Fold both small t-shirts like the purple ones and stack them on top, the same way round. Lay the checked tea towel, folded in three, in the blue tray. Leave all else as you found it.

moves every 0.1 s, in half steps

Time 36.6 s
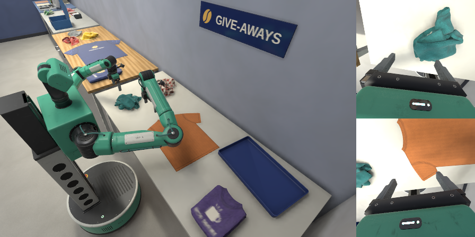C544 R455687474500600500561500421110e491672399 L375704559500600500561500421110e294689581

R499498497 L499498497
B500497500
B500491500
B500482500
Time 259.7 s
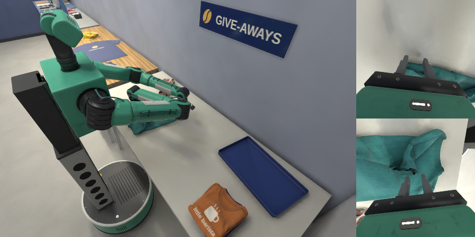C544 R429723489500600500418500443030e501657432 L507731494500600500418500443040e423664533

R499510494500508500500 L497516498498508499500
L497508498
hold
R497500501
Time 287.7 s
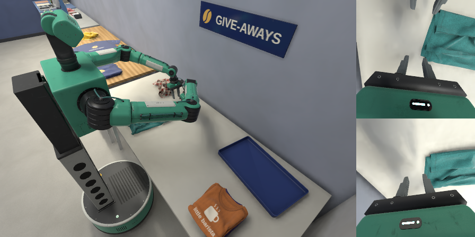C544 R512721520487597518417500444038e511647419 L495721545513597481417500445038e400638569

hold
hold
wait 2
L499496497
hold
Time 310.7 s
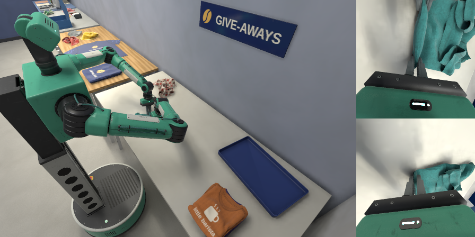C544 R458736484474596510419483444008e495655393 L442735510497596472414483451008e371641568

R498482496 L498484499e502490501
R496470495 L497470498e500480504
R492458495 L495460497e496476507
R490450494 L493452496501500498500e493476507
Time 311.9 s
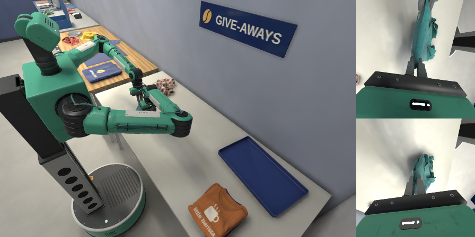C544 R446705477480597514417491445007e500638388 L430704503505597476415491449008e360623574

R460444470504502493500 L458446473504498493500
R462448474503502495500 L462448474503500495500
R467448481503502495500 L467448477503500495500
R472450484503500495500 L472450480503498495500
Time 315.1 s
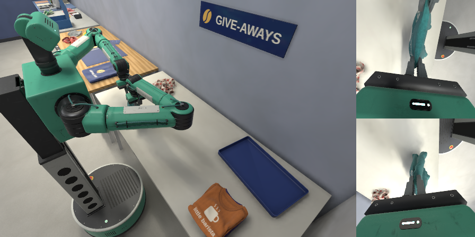C544 R435684470488597519416501446007e501628388 L418684496513597481416501446008e353612576

R546484536504486493500 L532488528504484493500
R558478547505482492500 L541484533506482494500
R563480550507480493500e501480503 L546482536507480493500
R563482550507480493500e501488503 L546482536505480492500
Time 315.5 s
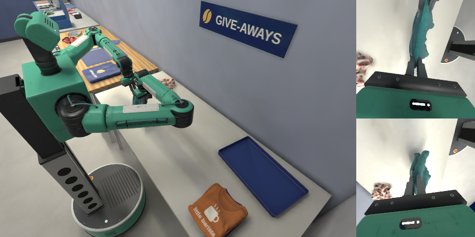C544 R447681479490597521424506435007e501624389 L427681503519597487424507436008e353610576

R566482552507478493500e499494509 L545482534505478492500
R564484553507478493500e499492513 L545482534507478493500
R564484553510480492500 L544482535507480493500
R559480552510480492500 L546478536507480493500
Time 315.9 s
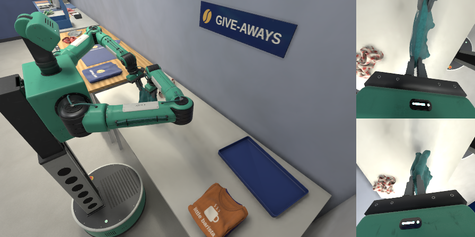C544 R462677491491597524435513425007e501623391 L437677511526596494435513425008e355608575

R558482551509480494500 L547480535509478494500e520486494
R558482554509478494500 L548480536509478494500e524484492
R561482553509478494500 L550482537509480494500e524486492
R560484555510480495500 L548484536509480494500
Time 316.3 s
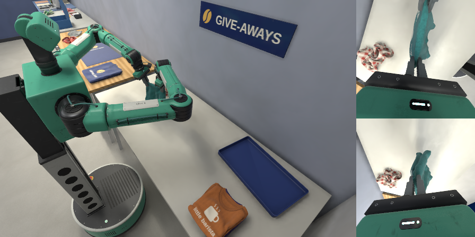C544 R475674503491595528449520416007e500622397 L448674519530595504448520417007e359605573

R560482555510480495500 L546482536508478495500
R560480555509478496500 L546480536508478495500
R558480554509478496500 L548480533509480494500
R555484554510480495500 L547482530510480495500
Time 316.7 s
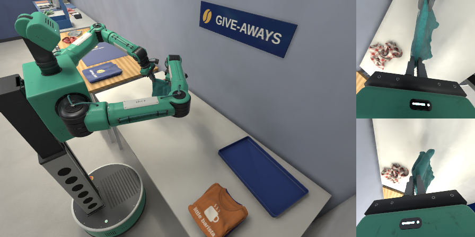C544 R488670515488594533463526411007e498623404 L459670527532594515462527411007e365604571

R557484555510480495500 L549482531509478496500e541486481
R554484556509480496500 L551482532509478496500
R556482557509478496500 L553482532509478496500
R553482555509480496500 L552486531509480496500
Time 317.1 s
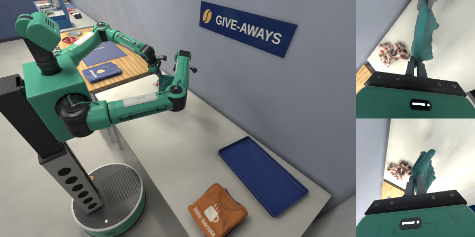C544 R500667528484592537477533408007e494624416 L470667534531592526477533408007e374601567

R544484542509484496500 L543486525509484496500
R532488528507488497500 L530488517507488497500
R517490511504492498500 L515490507
hold
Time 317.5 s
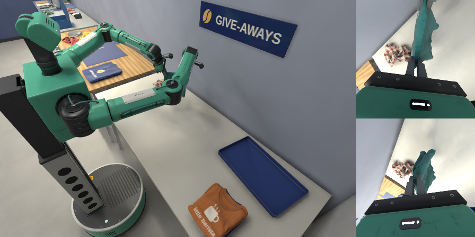C544 R508665535482590539487537408007e490623425 L478665539529590532486537408007e380601564

hold
hold
hold
L499498497500498500500
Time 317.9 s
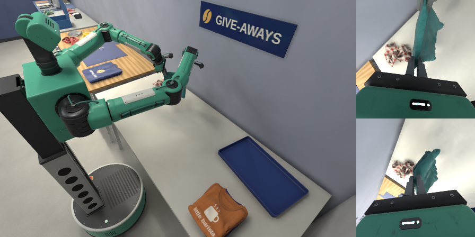C544 R508665535482590539487537408007e490623424 L477665539530590532486538408007e379601564

B500499498
B502494490
B505487479
B508480468
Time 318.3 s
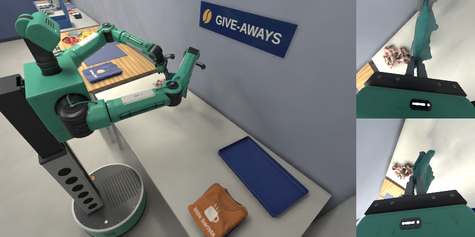C544 R513665530484590539484537408007e492623419 L483665534531590531484537409007e387601561

B510473456
B512467447
B513461439
B514457431
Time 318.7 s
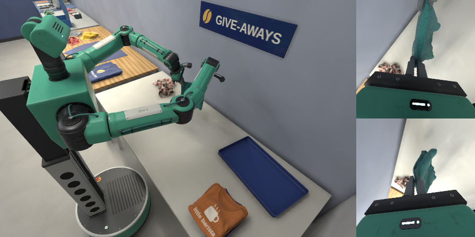C544 R541665493489590542470537412007e502623388 L512665503535590526470537412007e420601545

B515454426
B516453424
B516451421
B515452423
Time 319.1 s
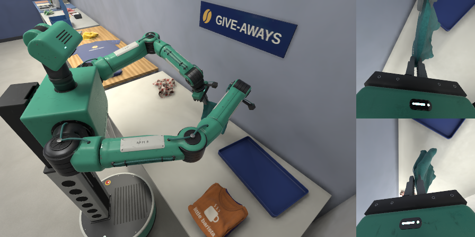C544 R570665434499590543451537421007e508623340 L544665450540590518451537421007e464601512

B515454426
B515456429
B514460435
B512465444
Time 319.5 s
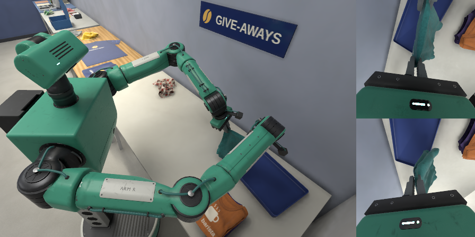C544 R584665375508590543436537433007e504623296 L562665396543590509435538434007e497600474

R496498502500502500500 B510472454
B508478464
B506485475
L498498506 B503493488
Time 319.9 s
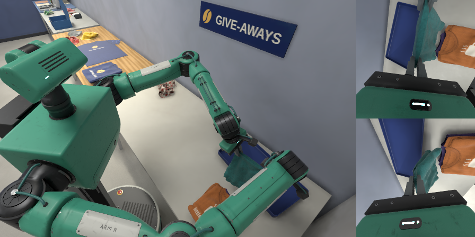C544 R586665342513590542428538441007e498623274 L566665365544590505428538441007e511600451

hold
hold
hold
L498498496500502500500
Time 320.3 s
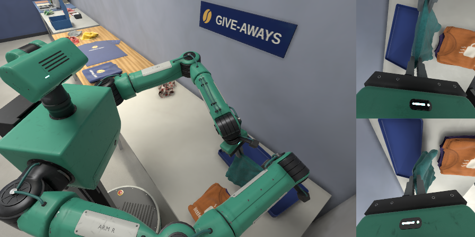C544 R586665342514590541428537442007e498623273 L567665365544590504428537442007e512601450

hold
L497498498
hold
hold
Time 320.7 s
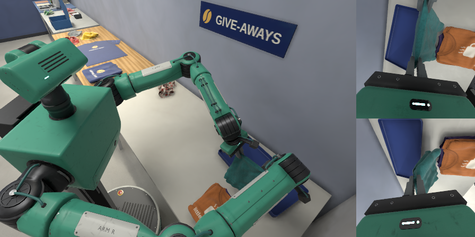C544 R587665341513590541428537442007e498623273 L567665365544590504428537442007e512601450

hold
hold
hold
hold
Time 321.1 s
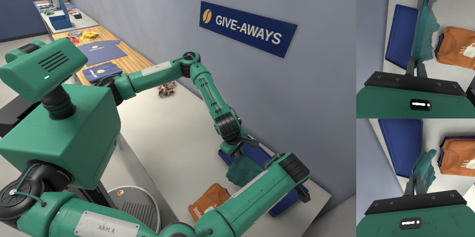C544 R587665341514590541428537442007e498623273 L567665365544590504428537442007e512601450

hold
hold
hold
hold
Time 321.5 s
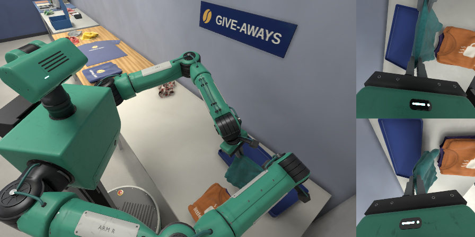C544 R587665341514590541428537442007e498623273 L567665365544590504428537442007e512601450

hold
hold
hold
hold
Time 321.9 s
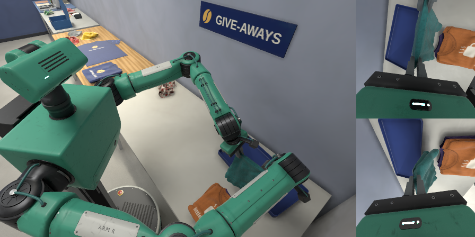C544 R587665341514590541428537442007e498623273 L567665365544590504428537442007e512601450

hold
hold
hold
hold
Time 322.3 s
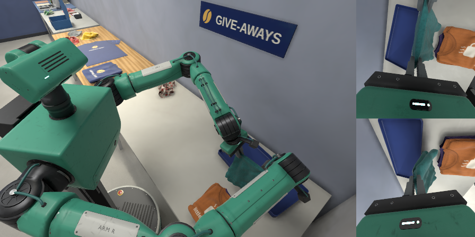C544 R587665341514590541428537442007e498623273 L567665365544590504428537442007e512601450

hold
R496504500 L497506498
R494512498501502498500 L497514498501500498500
R493522496504502498500 L497522498502502497500
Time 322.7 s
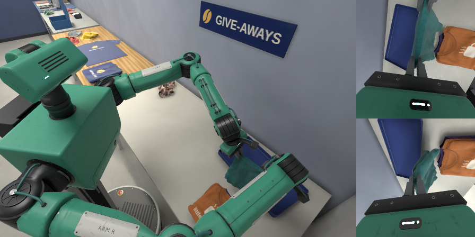C544 R586667341514590541428538442007e497624272 L566667365544590504428538442007e512601449

R493528496505502496500 L497526498505502496500
R490526494 L495526497505502496500
R485524490502502497500 L492522495502502497500
R481518488505502496500 L487518494503502495500
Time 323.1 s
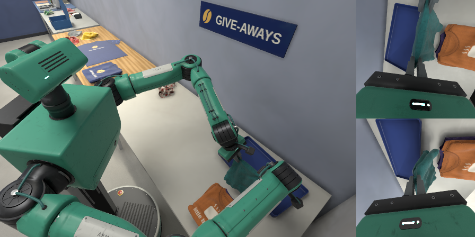C544 R585673340517589543428541444007e496628267 L566672364547588506428541444007e513604448

R479516484505500496500 L481516488503500495500
R472512480505500496500 L472512480503500495500
R467510474505500496500 L464510475505500496500
R461508468503500495500 L457508470505500496500e508498465
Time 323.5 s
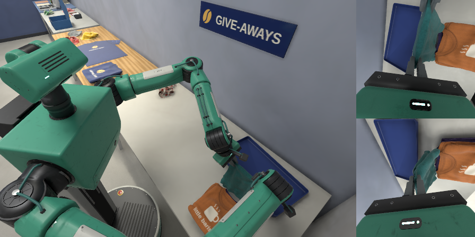C544 R579676336519587546429545445007e492632257 L561676360550586508430545445007e514605444

R460508470503500495500 L459508471503500495500e507496467
R459508471505500496500 L462510474503500495500
R461508472505500496500 L464512475502500497500
R464512470 L463514472504500498500
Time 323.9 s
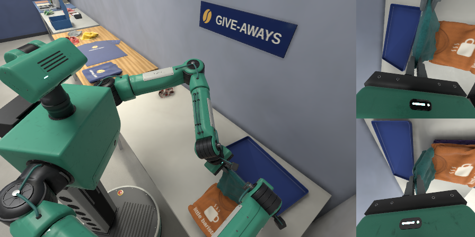C544 R571678330523585548431549446007e485635245 L553678354552585510431549446007e515605438

R468514472504500498500 L466516471505500496500
R467518474505502496500 L465518473503502495500
R466520476503502495500 L463520476503502495500
R466522478503500495500 L464522479503500495500
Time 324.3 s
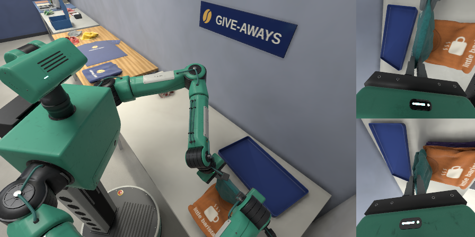C544 R564683324525583550432552448007e478638237 L545682348555583512433552448007e517607430

R468522480505500496500 L465526477505500496500
R469528478505500496500 L468526480505500496500e504512457
R471530479503500495500 L468526480503500495500
R471530479503500495500 L467526481503500495500
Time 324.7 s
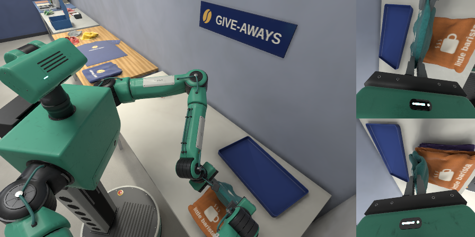C544 R558689319528581552434555449007e472642230 L539688343558580514435556449007e518610421

R472526480503500495500 L469526482503500495500
R474528481505500496500 L470526483
R474530481505500496500 L469530482502500497500
R472530480 L473532483505500496500
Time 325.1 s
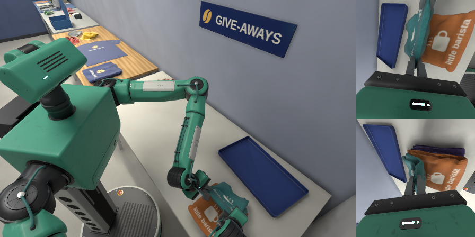C544 R552695314530578554436559450007e464646224 L532695339560578516436559450007e518614413

R470528481502500497500 L475532484505500496500
R473528483503500495500 L479530484502500497500
R478528486503502495500 L483526486502500497500e496520469
R480526490503500495500e482512491 L483524489503502495500e496514469
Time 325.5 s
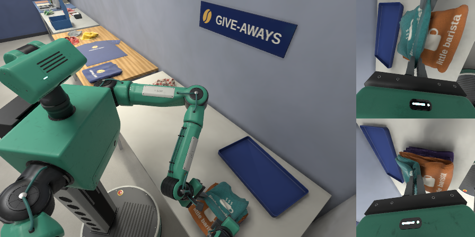C544 R547702310532576556438562452007e458649220 L528702335562576518438562452007e517619406

R482524491503500495500 L485522490e497514472
R485520490 L485520490502500497500
R484520492502500497500 L484522492503500495500
R489514495503500495500 L488516492
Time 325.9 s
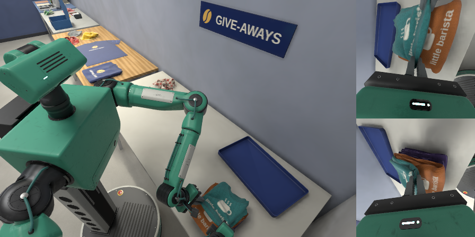C544 R544707308534575557439564453007e454651218 L525707333565574519440565453007e516623400

R494510498 L492510497501500498500
L494504501
hold
hold
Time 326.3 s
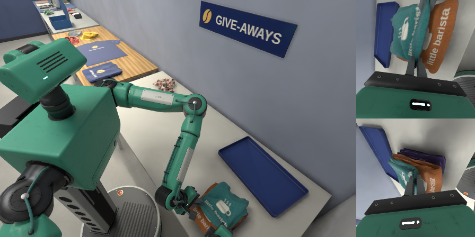C544 R543709307535574558440565453007e453652217 L524709332565573520440566454007e516624398

hold
hold
hold
L500498504
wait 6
